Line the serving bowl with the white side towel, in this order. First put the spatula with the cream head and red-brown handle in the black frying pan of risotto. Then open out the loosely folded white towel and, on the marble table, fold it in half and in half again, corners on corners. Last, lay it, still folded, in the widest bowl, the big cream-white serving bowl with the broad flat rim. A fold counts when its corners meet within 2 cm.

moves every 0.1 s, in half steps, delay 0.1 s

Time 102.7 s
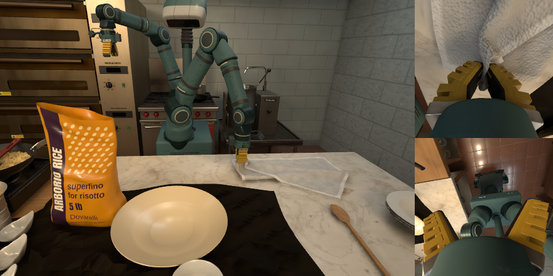C521 R380509554500600500491500600087e430482619 L539611476500600500508500400003e508491510

hold
L499502502
hold
hold
L500500506
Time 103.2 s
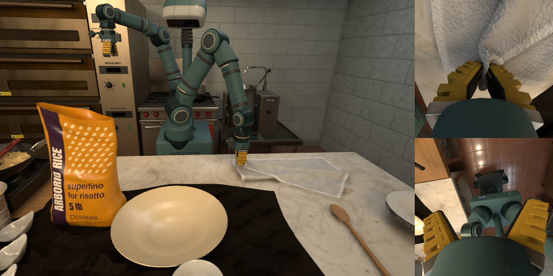C521 R380509554500600500491500600087e430482619 L539612477500600500508500400003e509492509

L497502512
L499502514
L499502514500500500530
hold
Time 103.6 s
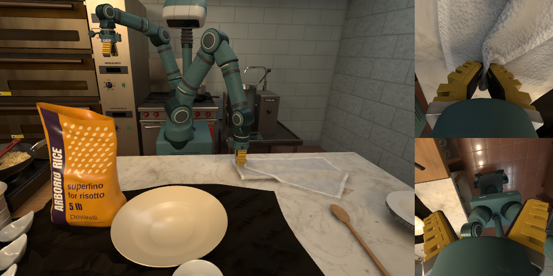C521 R380509554500600500491500600087e430482619 L539613480500600500509500400003e509491511

L499500502
hold
hold
hold
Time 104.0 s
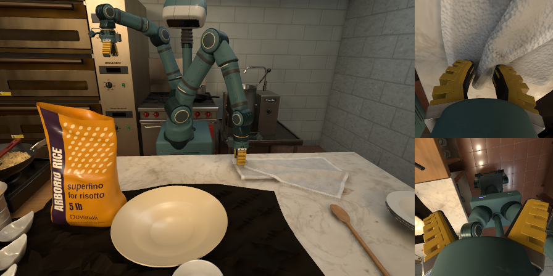C521 R380509554500600500491500600087e430482619 L539613480500600500508500400032e509491511

hold
hold
L499496508
L498492516
L497484529
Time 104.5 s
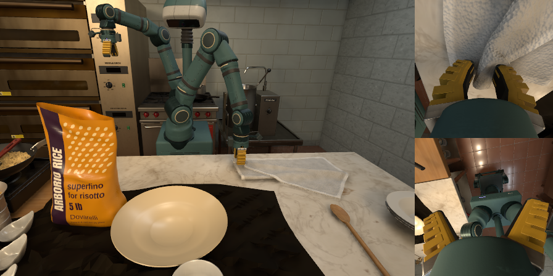C521 R380509554500600500491500600087e430482619 L538612483500600500508500400032e508490512

L499472536
L504454529
L511442515499502502500
L529444488499508502500
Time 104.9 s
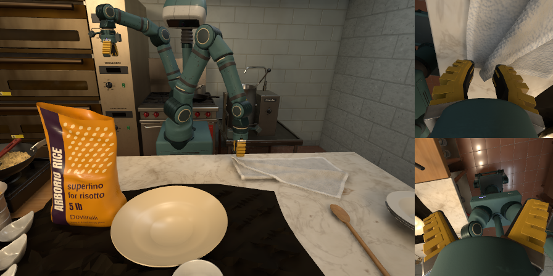C521 R380509554500600500491500600087e430482619 L540601488500600500507500400032e500486519

L549454461500514500500
L566470440500520500500
L577480429500522500500
L580484426500522500500
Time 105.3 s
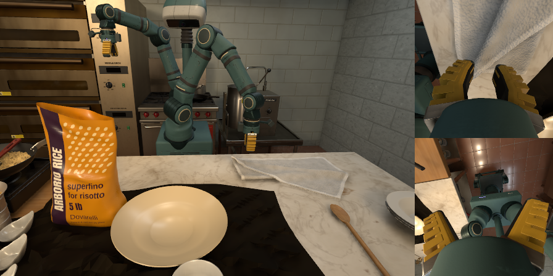C521 R380509554500600500491500600087e430482619 L553595476500600500494500400032e507489519

L580484428500520500500
L578486427500520500500
L580486426499522497509
L583492430498524495500
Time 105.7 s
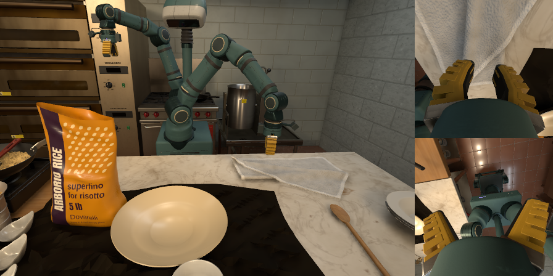C521 R380509554500600500491500600087e430482619 L573591458500600500476500403032e522500514

L585498432497524492500
L586506435495524490500
L589512436492526486500
L591516439492526486500
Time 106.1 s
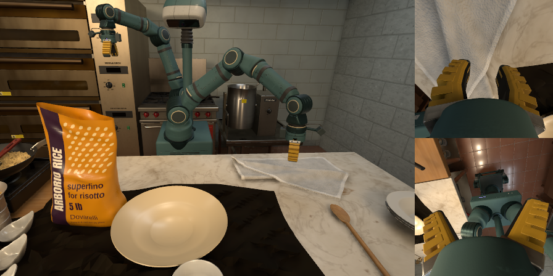C521 R380509554500600500491500600087e430482619 L590592446506600496460499408042e535514508

L591514439492524486500
L587514442492524486500
L579514445492522486500
L562510458494516489500
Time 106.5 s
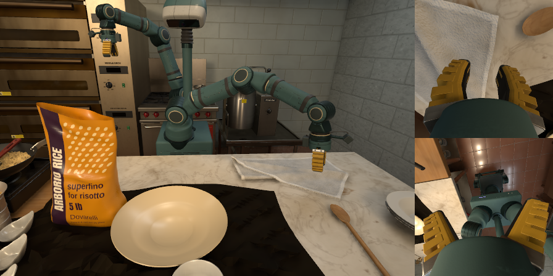C521 R380509554500600500491500600087e430482619 L609596434513599490444499417042e543534497

L541506471495510491500
L520502486498506495500
hold
L500498500499500497500
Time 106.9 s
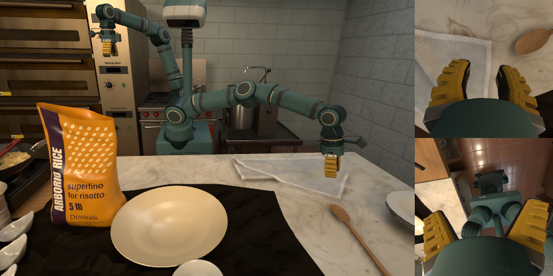C521 R380509554500600500491500600087e430482619 L614597430516598487440499420042e544542492

hold
hold
L505512493499500497496
L511528489498500495500
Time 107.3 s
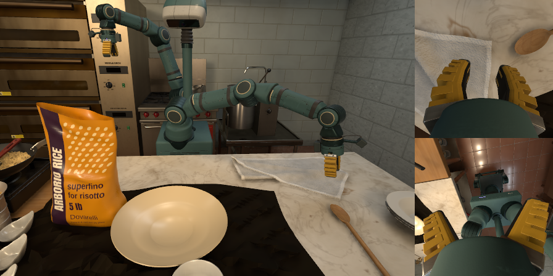C521 R380509554500600500491500600087e430482619 L615597430517598487440500420042e544541493

L517548483494498493500
L521558480491498490500
L518558481493498491500
L513550488495500491500
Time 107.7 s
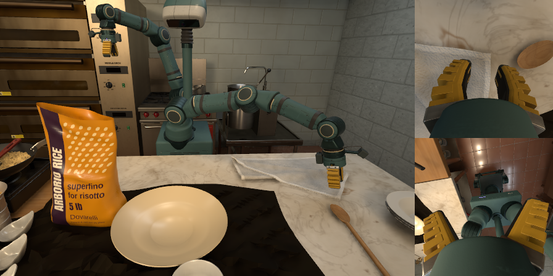C521 R380509554500600500491500600087e430482619 L619609426523596483441499419040e546549490

L507540494
L503530497
L501518498
L500514500500500500486
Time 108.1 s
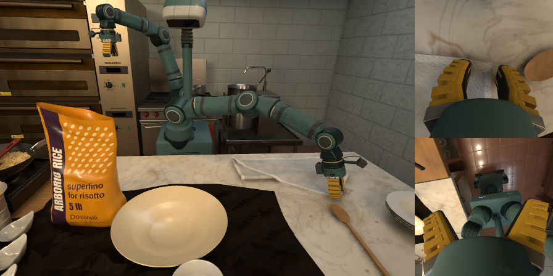C521 R380509554500600500491500600087e430482619 L620616425525595482441500420040e546553490

L499506502
L497504501500500500473
L497504501
L497504503500500500460
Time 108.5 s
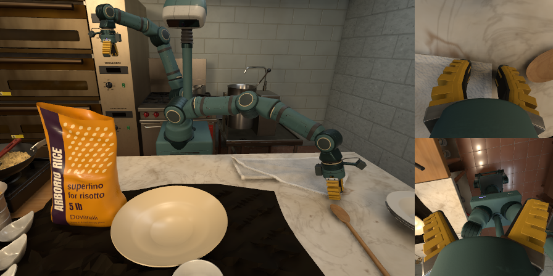C521 R380509554500600500491500600087e430482619 L619616425525595482441500420040e546552490

L497506503
hold
hold
hold
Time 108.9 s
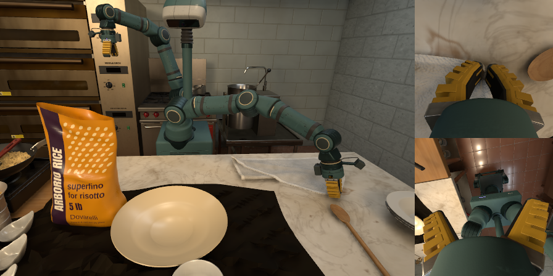C521 R380509554500600500491500600087e430482619 L619616426526595482441501419002e546552491

hold
hold
hold
L498504499
L497496503501498503500
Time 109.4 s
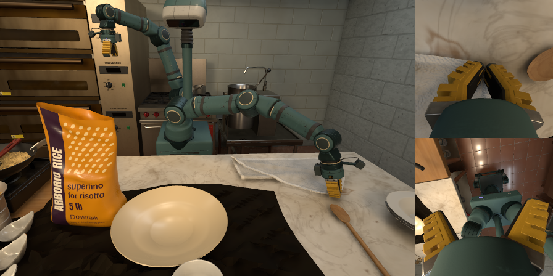C521 R380509554500600500491500600087e430482619 L619616426525595482441500419002e546551491

L494486509502498505500
L492468516505496509500
L491452524506494511500
L497448535506490511500
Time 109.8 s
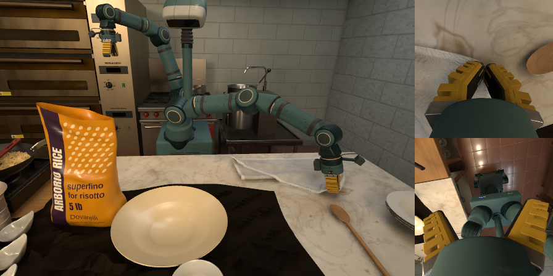C521 R380509554500600500491500600087e430482619 L617608430520597486444500417001e546547493

L503450546507488509500
L513452554503484508500
L516454562502480507500
L521454566502478507500
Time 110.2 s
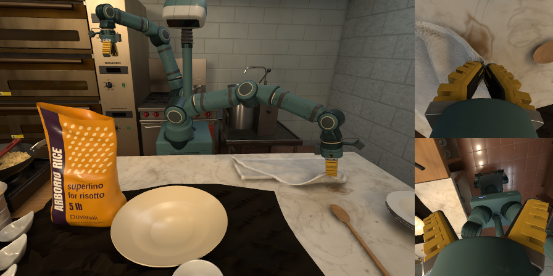C521 R380509554500600500491500600087e430482619 L620598443516598491456499410001e546541499

L521458566502480507500
L522466569502480505500
L525474572500476504500
L526488577500476504500
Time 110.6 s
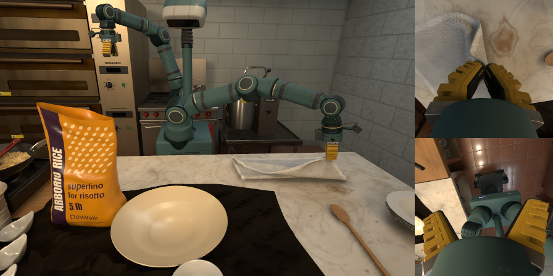C521 R380509554500600500491500600087e430482619 L624591456513599494469498405001e547537506

L528500577501476503500
L528506577499476502500
L527510575499476502500
L526516570499478502500
